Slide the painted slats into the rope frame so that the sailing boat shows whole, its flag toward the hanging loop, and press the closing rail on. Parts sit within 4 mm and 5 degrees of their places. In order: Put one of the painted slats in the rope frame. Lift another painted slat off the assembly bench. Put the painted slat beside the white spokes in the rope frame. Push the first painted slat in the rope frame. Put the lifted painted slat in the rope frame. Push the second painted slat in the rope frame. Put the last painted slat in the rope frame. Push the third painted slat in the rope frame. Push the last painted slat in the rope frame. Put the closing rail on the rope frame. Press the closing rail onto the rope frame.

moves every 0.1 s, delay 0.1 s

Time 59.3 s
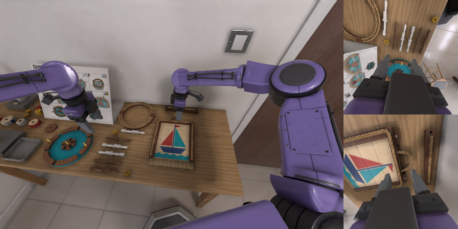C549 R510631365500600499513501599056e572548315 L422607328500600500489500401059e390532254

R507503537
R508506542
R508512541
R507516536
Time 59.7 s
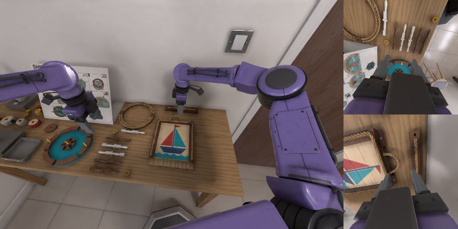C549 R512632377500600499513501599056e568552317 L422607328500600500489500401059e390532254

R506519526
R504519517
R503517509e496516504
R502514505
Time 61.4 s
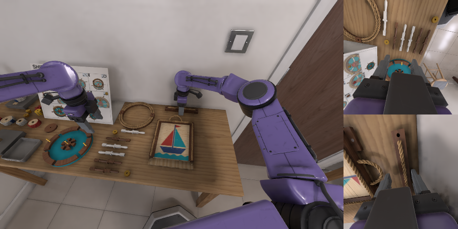C549 R514646385500600499513501599056e561565320 L422607328500600500489500401059e390532254

hold
R500502500
hold
R500500500500500500460
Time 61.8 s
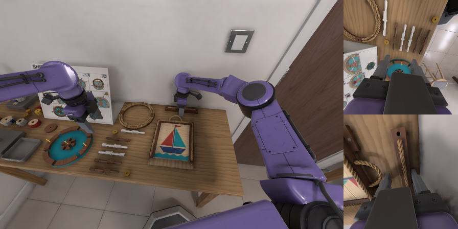C549 R514648385500600499513501599056e561566321 L422607328500600500489500401059e390532254

R500500500500500500460
R500500500500500500460
R500500500500500500475
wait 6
R500498500
R500494499
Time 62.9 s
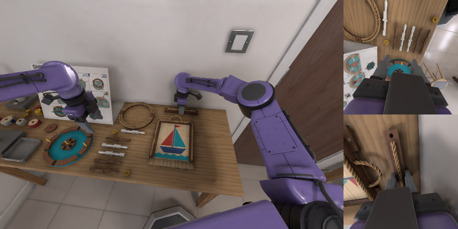C549 R514648385500600499513501599025e561566321 L422607328500600500489500401059e390532254

R500488498
R499483496
R499479492
R498478488
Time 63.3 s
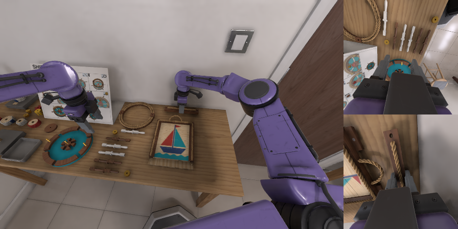C549 R514645385500600499513501599025e562564320 L422607328500600500489500401059e390532254

R497478482
R495480477
R493484470e516481493
R492487464
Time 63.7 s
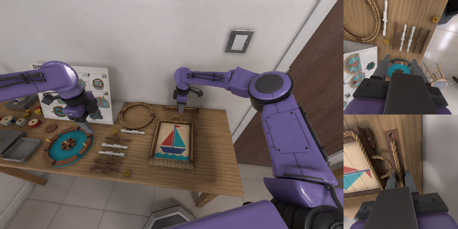C549 R513638379500600500513500599025e565557319 L422607328500600500489500401059e390532254

R491492458
R491495455
R490498450
R490498447e512483491
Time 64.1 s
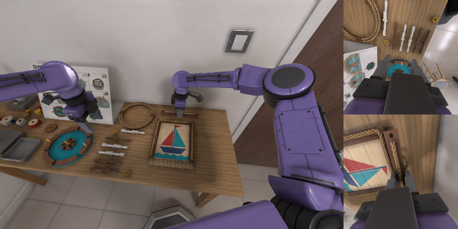C549 R510635366500600500513500599025e570551316 L422607328500600500489500401059e390532254

R489499445499499500500
R489500444
R488501445
R488501445e501485492
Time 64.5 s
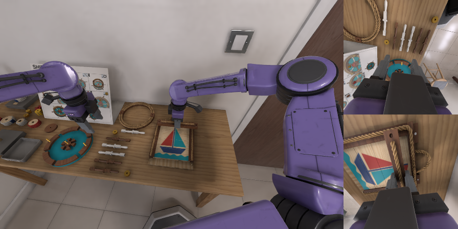C549 R506635349500600500513500599025e574545313 L422607328500600500489500401059e390532254

R489501446
R489501446
R490501448
R490500450e493488494
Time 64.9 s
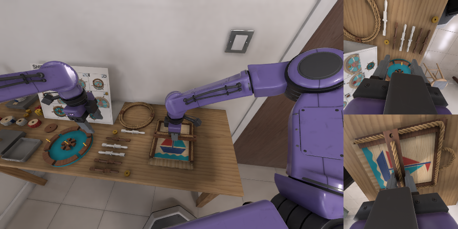C549 R503635331500600500513500599025e574540310 L422607328500600500489500401059e390532254

R490500454
R491500458
R493501462
R494501466500499500500
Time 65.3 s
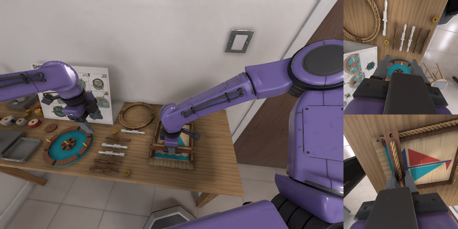C549 R500635316500600500512500599025e571536308 L422607328500600500489500401059e390532254

R495502472
R495504478e492498500
R497507485
R498510490
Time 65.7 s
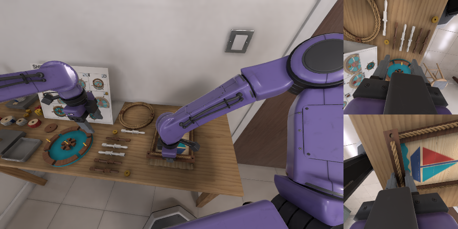C549 R498637307500600500512500599025e567533307 L422607328500600500489500401059e390532254

R499512494
R500512496
R500511498
R500509499
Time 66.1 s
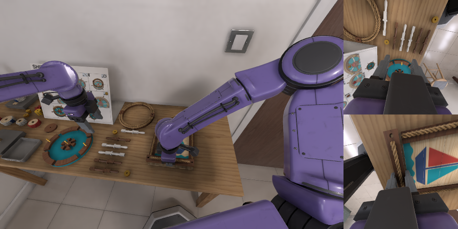C549 R497640305500600500512500599025e565534308 L422607328500600500489500401059e390532254

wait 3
R500500500
hold
hold
R501500501
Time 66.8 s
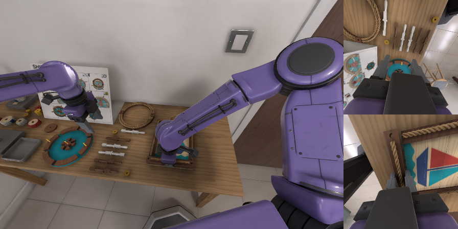C549 R497642305500600500512500599025e564535309 L422607328500600500489500401059e390532254

R502500502
R503501503500501500500
R503501503
hold
hold
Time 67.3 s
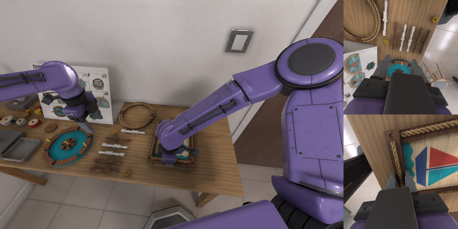C549 R498642306500600500512500599025e564535309 L422607328500600500489500401059e390532254

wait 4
R500501500
R500502500
R500503500
R500503501
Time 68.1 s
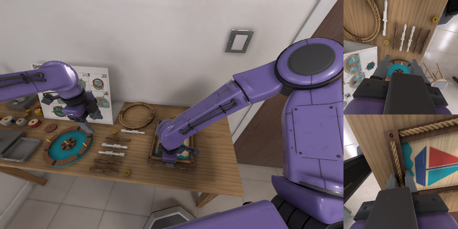C549 R498643306500600500513500599025e564535309 L422607328500600500489500401059e390532254

R500503501
R500503501
hold
R500502500
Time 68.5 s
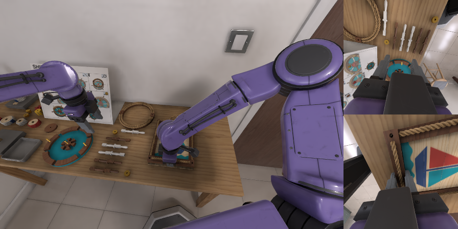C549 R498644307500600499512501599025e564536309 L422607328500600500489500401059e390532254

hold
hold
hold
hold
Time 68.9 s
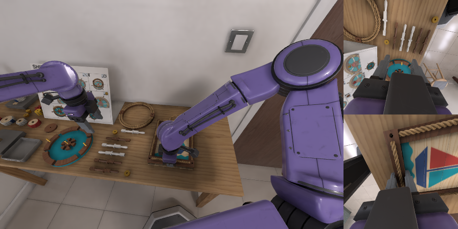C549 R498644306500600500512500599025e563536309 L422607328500600500489500401059e390532254

R501500500500500500515
R501500500500500500508
hold
R500500500
R500498500
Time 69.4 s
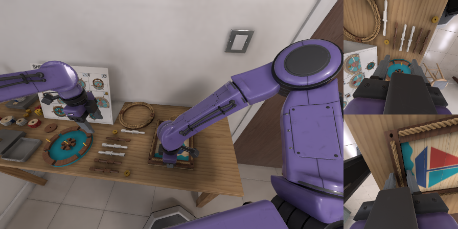C549 R498644306500600500512500599033e564536309 L422607328500600500489500401059e390532254

R500495501
R500492501
R500491500
R500492500
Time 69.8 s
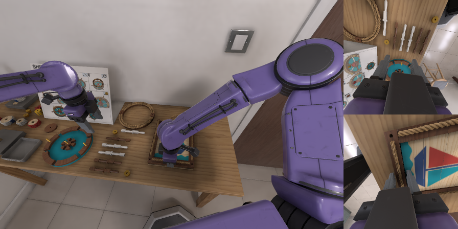C549 R498643307500600500512500599033e564535309 L422607328500600500489500401059e390532254

hold
hold
hold
R500500500500500500480
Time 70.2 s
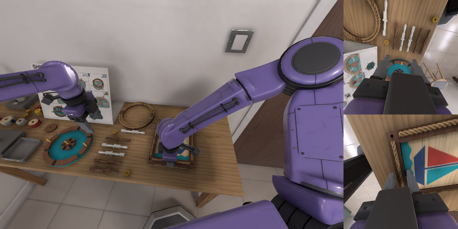C549 R498641307500600500512500599033e565534308 L422607328500600500489500401059e390532254

hold
hold
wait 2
R500502500
R500504500
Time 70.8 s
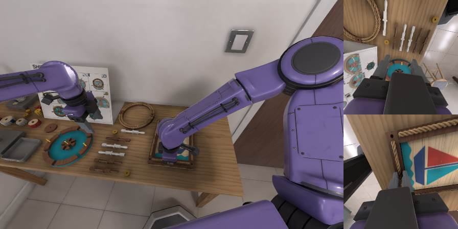C549 R498641307500600500512500599013e565534308 L422607328500600500489500401059e390532254

R500506500
R500507500
R500507500
R500507500
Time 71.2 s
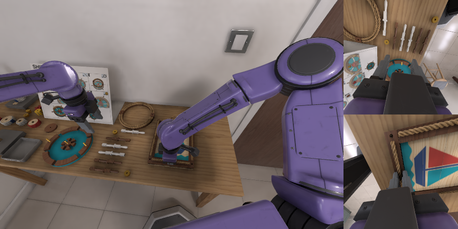C549 R498643307500600499512501599013e564535309 L422607328500600500489500401059e390532254

R500506500e499505504
R500508499
R500509499
R500510499
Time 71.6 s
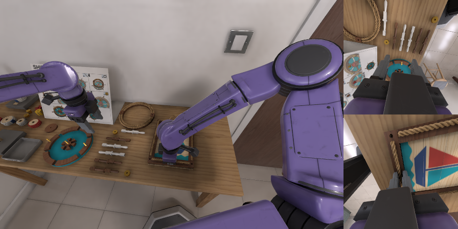C549 R498644307500600500512500599013e564536310 L422607328500600500489500401059e390532254

R500511499
R500512499
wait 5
R500508499
R500505499
R500501499
R500499499
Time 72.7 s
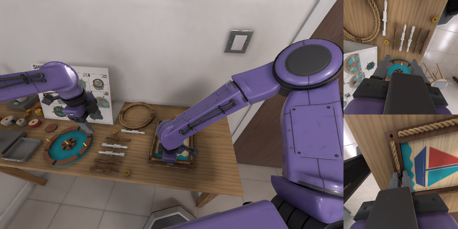C549 R498643307500600500512500599013e564536309 L422607328500600500489500401059e390532254

R500498499
R500498499500500500520
hold
hold
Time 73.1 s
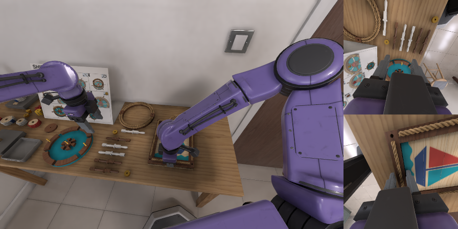C549 R498643306500600500512500599033e564535309 L422607328500600500489500401059e390532254

hold
R500501500
R500502500
R500504499
R500505500
R500505500
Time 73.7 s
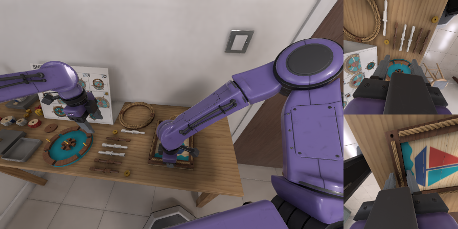C549 R498643306500600500512500599033e564535309 L422607328500600500489500401059e390532254

R500504500
hold
hold
hold
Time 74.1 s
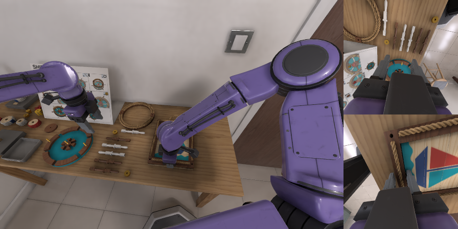C549 R498645306500600500512500599033e563536309 L422607328500600500489500401059e390532254

R500500500500500500497
R500500500500500500496
hold
R500500500500500500497
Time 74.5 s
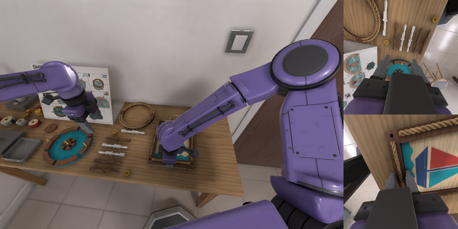C549 R498645306500600500512500599029e563536309 L422607328500600500489500401059e390532254

hold
R500500500500500500497
hold
hold
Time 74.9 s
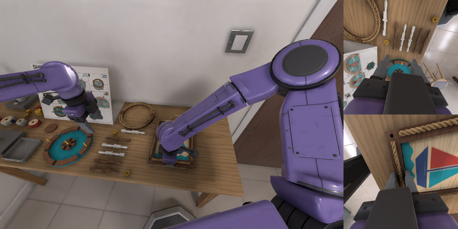C549 R498645306500600500512500599025e563536309 L422607328500600500489500401059e390532254

R500500500500500500496
R500500500500500500509
hold
R500498500
hold
R500497500
hold
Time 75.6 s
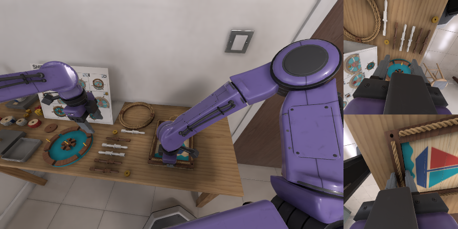C549 R498645306500600499512500599026e563536309 L422607328500600500489500401059e390532254

hold
hold
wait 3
R500499500500500500514
hold
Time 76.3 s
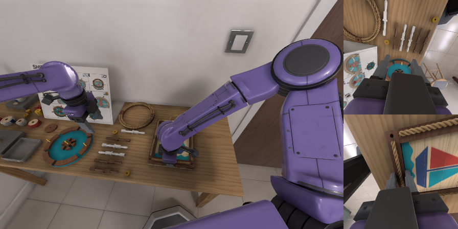C549 R498644306500600500512500599026e563536309 L422607328500600500489500401059e390532254

R500499500
hold
R500497500
R501493500
R501486500
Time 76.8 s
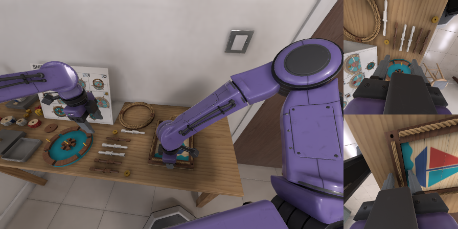C549 R498644306500600499512500599040e563536309 L422607328500600500489500401059e390532254

R502480501500500501505e514494494
R504473501500500500510 L500500500500500500506
R508467502500500500500
R515462503500500500508 L500500500500500500506
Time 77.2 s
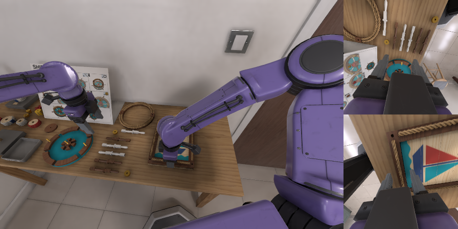C549 R499637307500600500512500599050e567533307 L422607328500600500489500401065e390532254

R523459504e541490480
R532460506500500500508 L501499499500500500506
R539464508 L501499500
R544469510499500499508 L501499500500500500505
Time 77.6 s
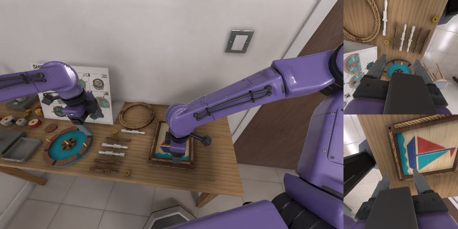C549 R507624308499600500512500599066e579530301 L422607328500600500489500401077e390532254

R548475510e555511473
R550479511499500499509 L500500500500500500506
R553483512500500499500
R555486513500500499508 L500500500500500500506
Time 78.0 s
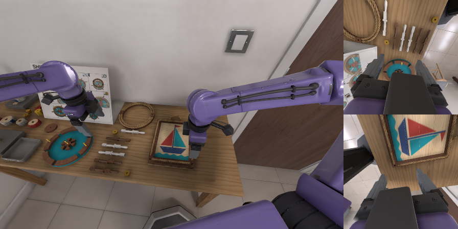C549 R522615312499600499512501599083e597532292 L422607328500600500489500401088e390532254

R555489514e551540473
R555492514500500499503e549554476
R555495514e546566478 L500500500
R554498514e538568478
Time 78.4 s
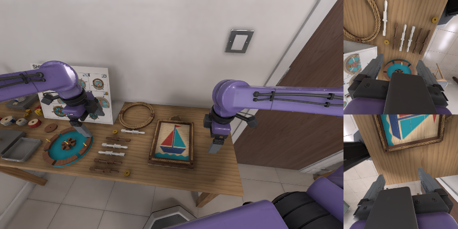C549 R539611316499600499512501599094e614544283 L422607328500600500489500401094e390532254

R551498513
R545498511
R538498509
R530499507
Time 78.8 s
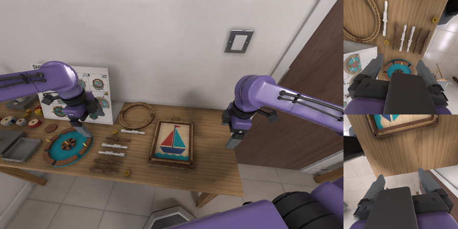C549 R556611320499600500512501599094e626568274 L422607328500600500489500401094e390532254

R523499506
R516499505
hold
R504500501
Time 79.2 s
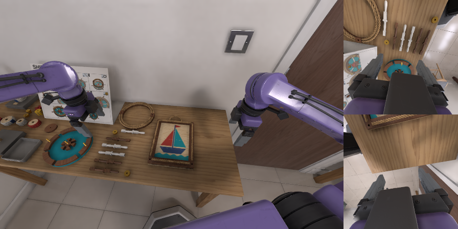C549 R562610322499600500512501599094e627574271 L422607328500600500489500401094e390532254

hold
hold
hold
hold
